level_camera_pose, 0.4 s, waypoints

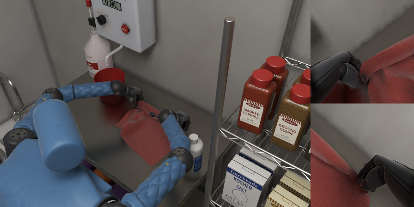R 72 1188 1105, 7 99 8, 63 -10 77, 2, tips 17 39 122, 24 56 124, 6 58 125, -13 55 122. L -147 1190 1290, 3 100 4, -60 5 -80, 2, tips 18 -41 121, 25 -60 124, 6 -60 124, -14 -60 122. Camera 2116, -3 68 73, 100 4 0
R518797526507599508563490577002t500500500i500500500m500500500r500500500 L463798573503600504440505420002t500500500i500500500m500500500r500500500

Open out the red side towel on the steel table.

R518797526507599508563490577029t499485501i501514500m500511500r498514499 L463798573503600504440505420030t499517503i501490501m500490501r499490500
